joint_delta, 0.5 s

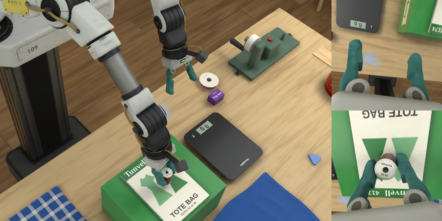R joints -24 65 -19 66 28 33 -15, 636 -50 199, 34 7 -94, 21 -98 0, 27. L joints 0 24 4 124 -9 7 8, 481 150 269, 42 -3 -91, -7 -100 0, 72. Torso joints 890. Camera 949 -476 1149, -38 47 -79, 69 72 9

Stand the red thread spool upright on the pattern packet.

R504515506496502487497473
